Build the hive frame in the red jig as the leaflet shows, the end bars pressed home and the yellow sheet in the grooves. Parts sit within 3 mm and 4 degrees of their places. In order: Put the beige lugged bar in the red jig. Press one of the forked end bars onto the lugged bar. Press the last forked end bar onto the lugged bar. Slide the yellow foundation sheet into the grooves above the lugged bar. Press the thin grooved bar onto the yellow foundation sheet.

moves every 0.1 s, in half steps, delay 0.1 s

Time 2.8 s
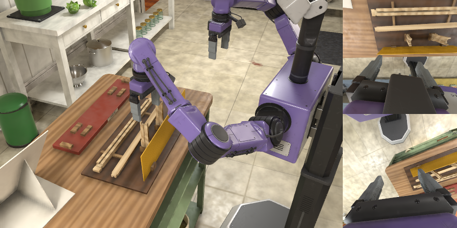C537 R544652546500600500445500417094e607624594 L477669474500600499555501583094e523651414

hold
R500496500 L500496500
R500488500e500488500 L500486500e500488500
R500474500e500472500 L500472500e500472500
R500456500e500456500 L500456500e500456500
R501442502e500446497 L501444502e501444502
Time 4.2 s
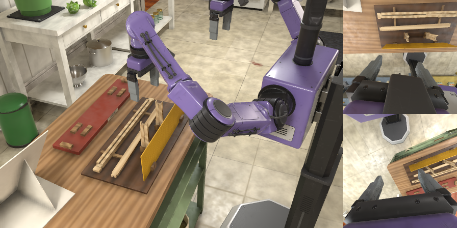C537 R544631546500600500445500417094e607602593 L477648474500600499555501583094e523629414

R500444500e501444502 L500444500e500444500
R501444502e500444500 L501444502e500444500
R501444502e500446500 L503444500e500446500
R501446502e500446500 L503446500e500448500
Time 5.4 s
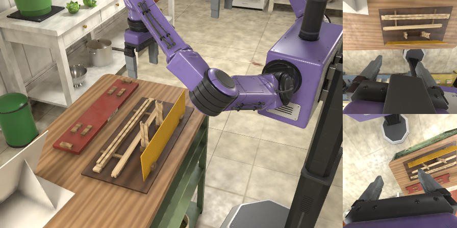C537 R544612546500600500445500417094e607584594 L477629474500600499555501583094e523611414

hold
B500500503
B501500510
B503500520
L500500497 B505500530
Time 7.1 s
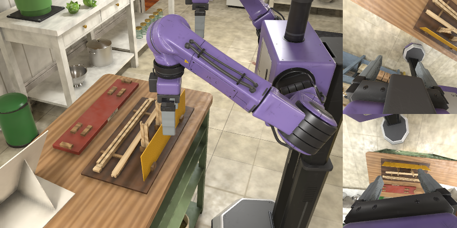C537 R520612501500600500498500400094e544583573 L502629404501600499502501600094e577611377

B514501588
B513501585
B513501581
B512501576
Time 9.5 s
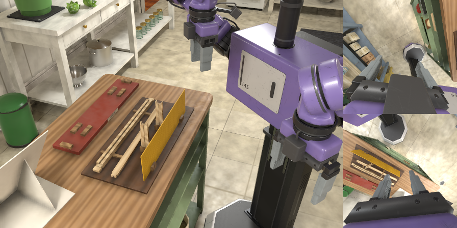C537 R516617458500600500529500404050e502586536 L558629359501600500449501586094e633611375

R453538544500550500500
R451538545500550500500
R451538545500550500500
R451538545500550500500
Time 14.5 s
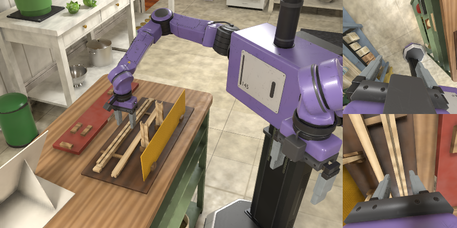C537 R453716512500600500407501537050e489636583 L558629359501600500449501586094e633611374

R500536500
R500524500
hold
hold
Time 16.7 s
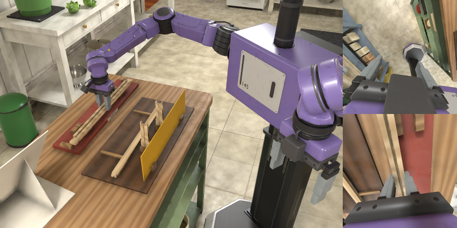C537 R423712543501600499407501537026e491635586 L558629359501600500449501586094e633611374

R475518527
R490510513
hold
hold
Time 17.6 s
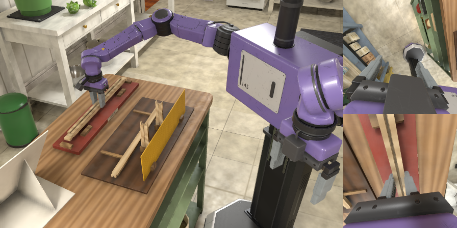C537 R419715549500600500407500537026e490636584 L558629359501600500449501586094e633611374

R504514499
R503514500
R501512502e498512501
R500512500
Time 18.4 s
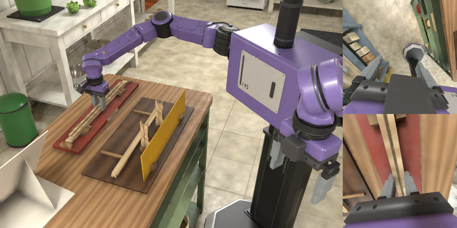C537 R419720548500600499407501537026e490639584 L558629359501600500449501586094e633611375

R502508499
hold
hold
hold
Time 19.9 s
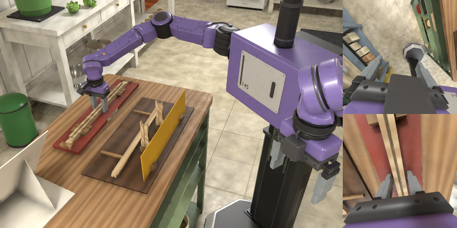C537 R419721548500600499407501537046e490639584 L558629359501600500449501586094e633611375

R508466497
R521434491
R539410482
R565402473502500499500
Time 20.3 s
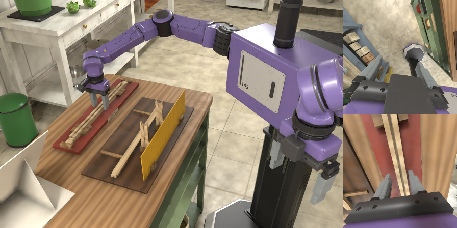C537 R422713547500600499407500537046e492636588 L558629359501600500449501586094e633611375

R589408465505500496500
R608422457506500495500
R619436452509500496505
R624446448509500496500
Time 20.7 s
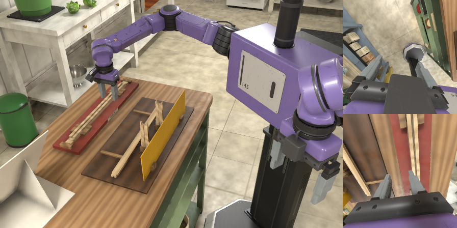C537 R437699541501600501407500537051e499635595 L558629359501600500449501586094e633611375

R627452446509500496497
R630458443509500496500
R632460442508500494500
R633462444508500494500
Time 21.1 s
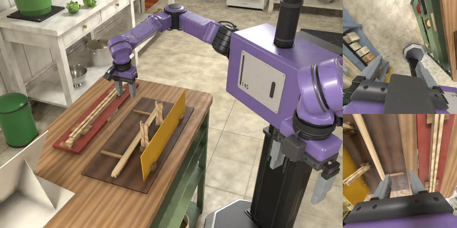C537 R458692532502600506407500537048e502635599 L558629359501600500449501586094e632611375

R632462445508500494500
R627462449508500497500
R616466454508500497500
R590484464
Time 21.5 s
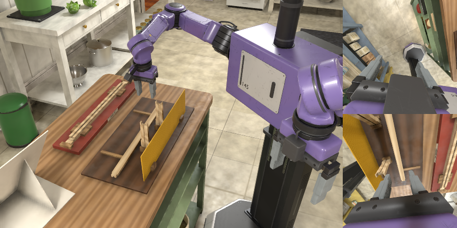C537 R478685523503599511407499536048e501633598 L558629359501600500449501586094e632611375

R563504474505500496500
R535514486
hold
hold
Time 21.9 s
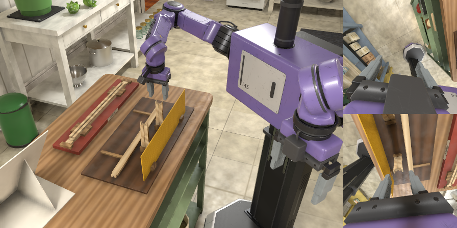C537 R486686520504599513407499536048e500632596 L558629359501600500449501586094e633611375

R502502499499500498500
hold
hold
hold
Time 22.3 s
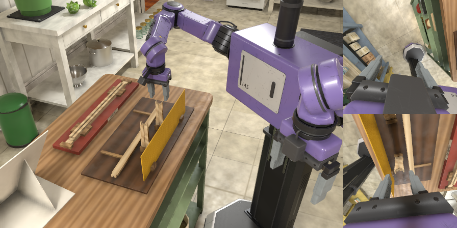C537 R487686520505599512407500536048e500632596 L559629359501600500449501586094e633611375

R500512500
R502526499
R502542499
R500554497
R500560497
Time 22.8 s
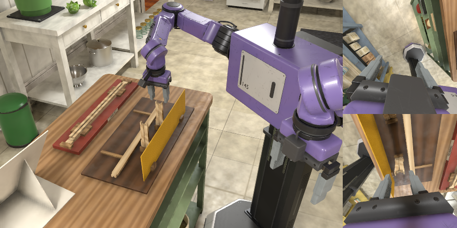C537 R487691520505599512407500536048e499633595 L559629359501600500449501586094e633611375

R502560499
R501554502
R501544502
R500530500
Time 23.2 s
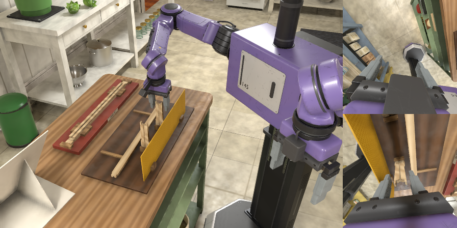C537 R487700519505599513407500536048e498634594 L558629359501600500449501586094e633611375

hold
hold
R500500500500500500468
hold
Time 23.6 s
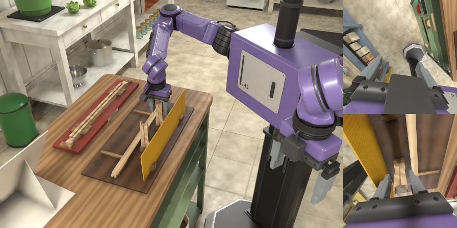C537 R487703519505599512407500537048e498634594 L558629359501600500449501586094e633611375

hold
hold
hold
hold
R500482500
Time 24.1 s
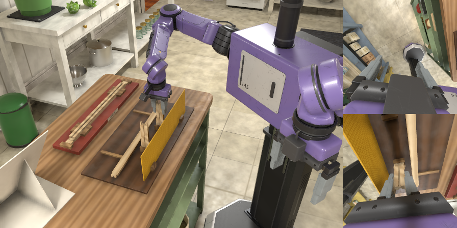C537 R487703519505599512407500537027e498634594 L558629359501600500449501586094e633611375

R498460501
R495426504
R491402512
R476396538
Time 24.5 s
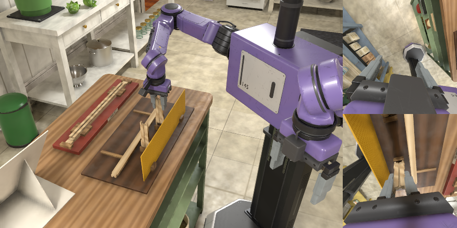C537 R486694520505599512407500536027e499633596 L558629359501600500449501586094e633611375

R461408568
R446438597
R436468617
R430496626
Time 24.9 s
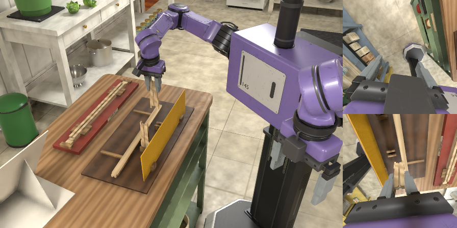C537 R479681533505599511407501536027e508638603 L559629359501600500449501586094e633611375

R430512629e562546541
R430518629e557536532
R431520631
R430518632
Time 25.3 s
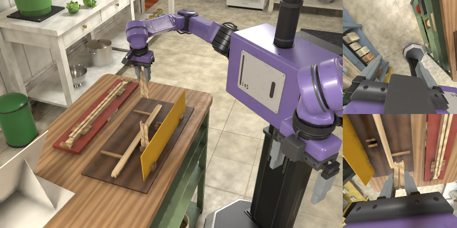C537 R467683553506599511407501536027e518645609 L558629359501600500449501586094e633611375

R428518630
R425518630
R425518630
R425520630
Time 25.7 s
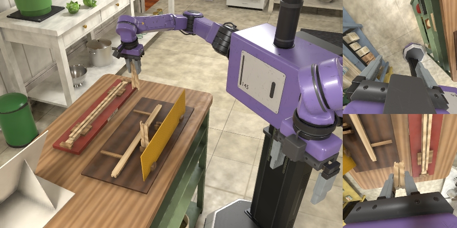C537 R456686574506599512407501537027e522647611 L558629359501600500449501586094e633611375

R427522629
R431524623
R436524614
R451528590
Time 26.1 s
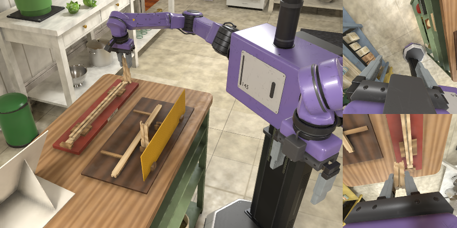C537 R444690593506599512407501537027e520646611 L558629359501600500449501586094e633611375

R466530561
R483524533
hold
R498504504
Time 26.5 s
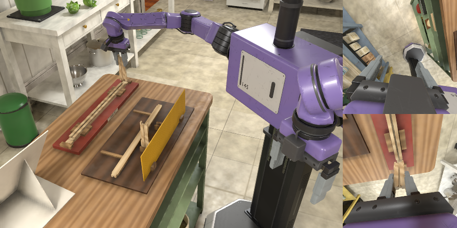C537 R440694601505599512407501537027e519645610 L558629359501600500449501586094e632611375

hold
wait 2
R500504500
R499508498
R499512498
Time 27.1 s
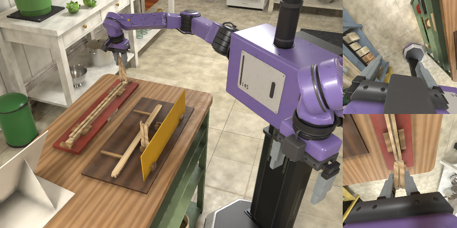C537 R440694601505599512407500537027e519645610 L558629359501600500449501586094e632611375

R499512498
R500512497498502501500
R500510497
R500508497
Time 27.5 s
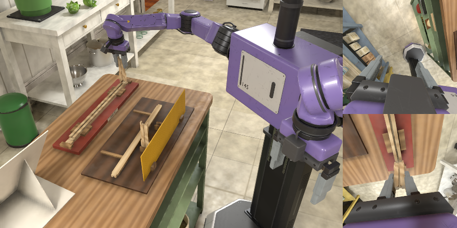C537 R440696601505599512407500537027e519646610 L558629359501600500449501586094e632611375

R500506497
R500506497
R500506497
R500510500
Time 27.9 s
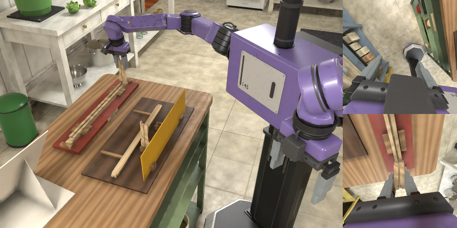C537 R440697600505599512407500537027e519646610 L558629359501600500449501586094e632611375

R500512500
R501514502
R501514502
R501514502
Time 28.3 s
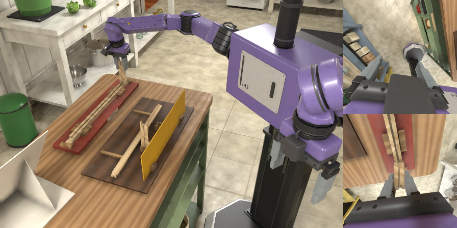C537 R440700601505599512407500537027e519646610 L558629359501600500449501586094e632611375

R500512503
R498510501
hold
R500508500
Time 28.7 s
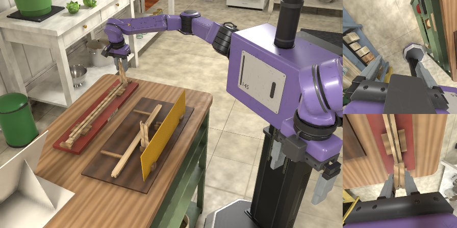C537 R440700601505599512407500537027e519646610 L559629359501600500449501586094e633611375

hold
hold
hold
R501506502500500500514
R501502502500500500519
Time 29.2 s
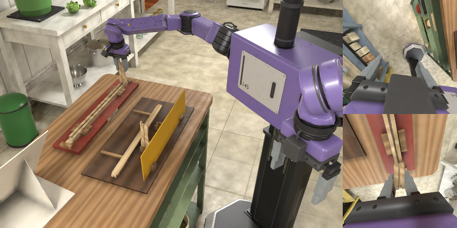C537 R440700601505599512407500537027e519646610 L559629359501600500449501586094e633611375

R500488503
R498462501
R502430499
R503402490
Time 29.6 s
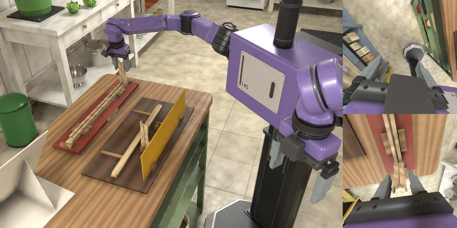C537 R440698601505599512407500537046e519646610 L558629360501600500449501586094e632611375

R503388468497500500500
R505390441496500501500
R506416410490498503500
R510444384486498505500
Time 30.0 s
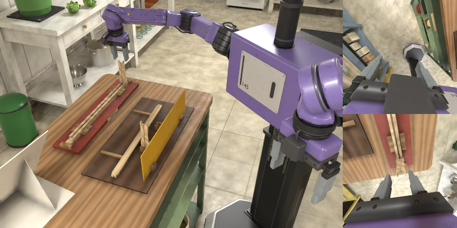C537 R440681596504599511407500537046e517643609 L558629359501600500449501586094e632611375

R514472366484500505500
R515490355484500505500
R520500354484500505500
R524504353482500506504
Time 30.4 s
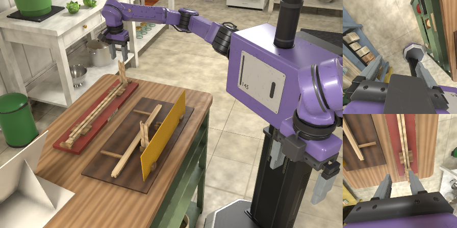C537 R442676575501600503407500537046e514642608 L559629359501600500449501586094e632611375

R527506354482500506500
R531508356482500506500
R535508358482500506500
R539508360482500506500
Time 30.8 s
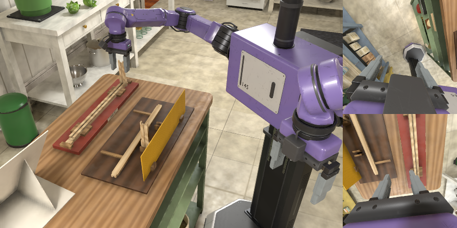C537 R447677551497600494407500537050e511640606 L558629359501600500449501586094e632611375

R542510360481500505500
R542510360479500506503
R546510359479500506500
R550508361480500507500
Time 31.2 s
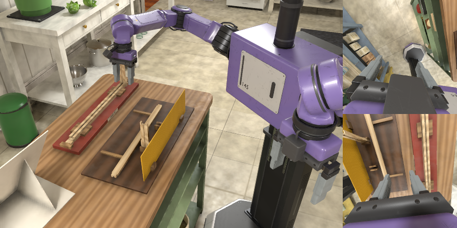C537 R453678529494599485407500537053e506637602 L558629359501600500449501586094e632611375

R556506362482500506494
R560506364482500506500
R561506365481498505500
R560506368479498506500
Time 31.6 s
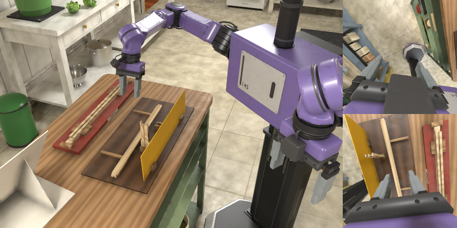C537 R462679507490597476407500537047e500631596 L558629359501600500449501586094e632611375

R558514378480500507500
R552524390482500506500
R539536420
R524540452
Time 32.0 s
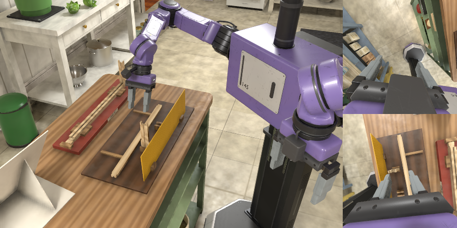C537 R470681488487593467407500537047e493627587 L558629359501600500449501586094e632611375

R510532480
R504518495
hold
hold
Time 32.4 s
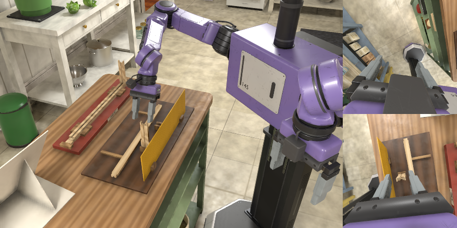C537 R472686483487593465407500536047e492628586 L558629359501600500449501586094e632611375

hold
hold
R500512500e498512501
R501524502
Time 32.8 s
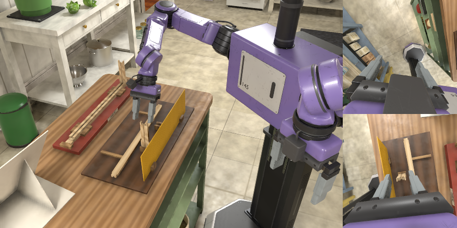C537 R473686483487593465407500536047e492628586 L558629359501600500449501586094e632611375

R501542502
R500550500
R500558500
R502556499
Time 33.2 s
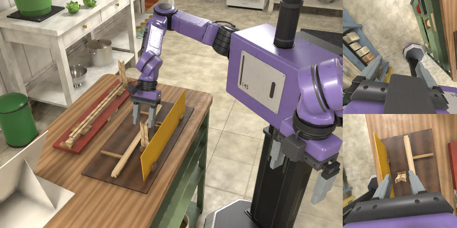C537 R473694483487593465407500536047e491631585 L558629359501600500449501586094e632611375

R503552500
R501542502
R500526500
hold
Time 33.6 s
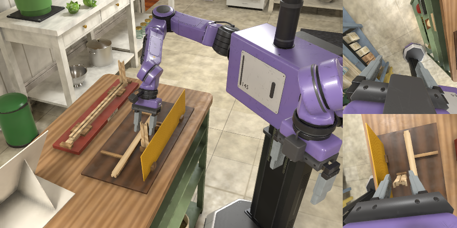C537 R473701483487593465407500536047e491633584 L558629359501600500449501586094e632611375

hold
R501500502500500500468
hold
hold
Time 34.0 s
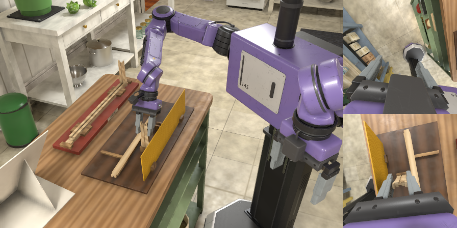C537 R473702483487593465407500536031e490633584 L558629359501600500449501586094e632611375

R500500500
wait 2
R497482500
R496462501
R492426499
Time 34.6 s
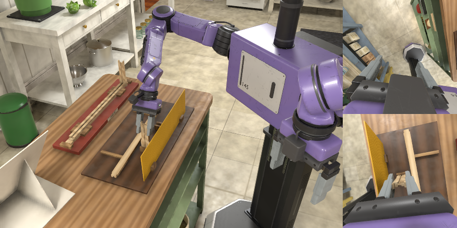C537 R472700483487593465407500536031e491632585 L558629359501600500449501586094e632611375

R487398500
R474378495
R458376494
R424408493
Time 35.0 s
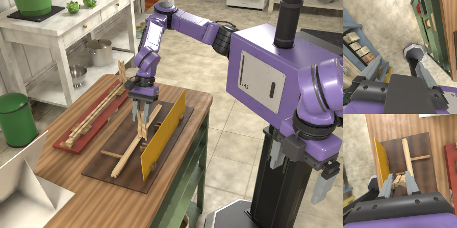C537 R469682483487593465407500536031e492627585 L559629359501600500449501586094e632611375

R395448494
R368490502500502500500
R360516511
R359530520
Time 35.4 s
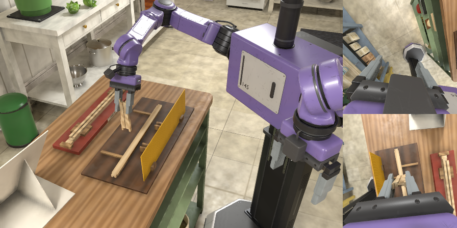C537 R451677483487593465407501537031e489625580 L558629359501600500449501586094e633611375

R361536526
R361536528
R360536531
R360536534
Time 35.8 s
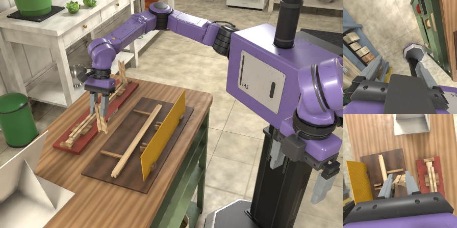C537 R428682487487593465407501537031e485626573 L559629359501600500449501586094e633611375

R361536536
R368534535
R380534534
R408536528
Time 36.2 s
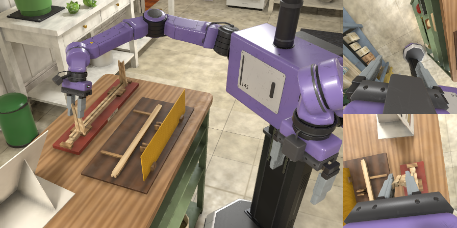C537 R407687492488593465407502537031e481630561 L558629359501600500449501586094e633611375

R437538520
R466530511
hold
hold
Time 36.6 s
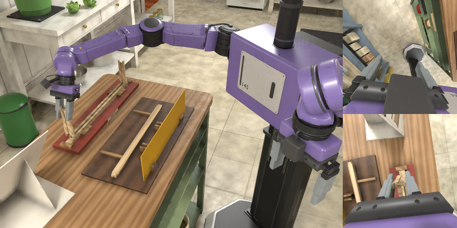C537 R398692495487593465407501537031e479634553 L558629359501600500449501586094e632611375

hold
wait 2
R500504500
R502508499499500498500
R502512499
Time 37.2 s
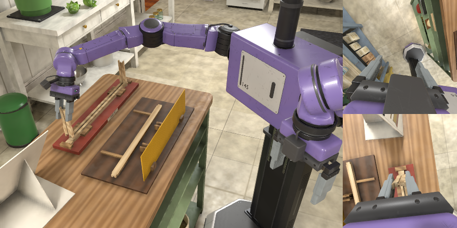C537 R398693495486593465407500537031e479634553 L558629359501600500449501586094e632611375

R502514499
R500512500
R500510503
R501506504
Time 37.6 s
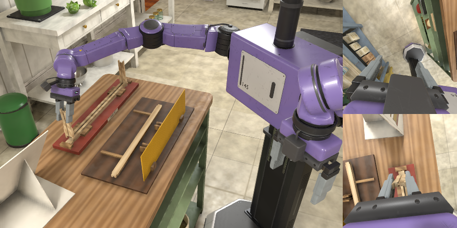C537 R398695495487593464407501537031e479635553 L558629359501600500449501586094e632611375

R502504506
R501506504
R500508503
R498512501
